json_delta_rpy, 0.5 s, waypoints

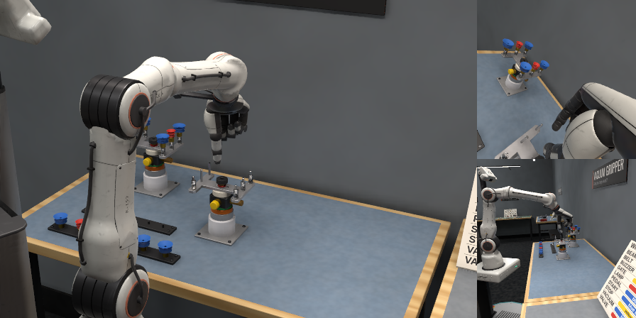R 560 298 221, 1 1 -100, 66 75 2, 13, tips 21 42 177, 22 91 178, 9 62 106, -14 57 94, -30 55 84. Camera -455 -955 917, 60 69 -41, 76 -65 1

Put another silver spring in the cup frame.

{"arm": {"position": {"x": -122.4, "y": 151.3, "z": -5.4}, "rotation": {"roll": -0.6, "pitch": 0.7, "yaw": -12.6}, "thumb": {"thumb_x": 0.2, "thumb_y": 0.1, "thumb_z": 0.0}, "index": {"index_x": -0.3, "index_y": -0.6, "index_z": 0.0}, "middle": {"middle_x": 0.0, "middle_y": 0.1, "middle_z": -0.7}, "ring": {"ring_x": 0.0, "ring_y": 0.1, "ring_z": -0.4}, "little": {"little_x": 0.1, "little_y": 0.2, "little_z": -0.1}}}
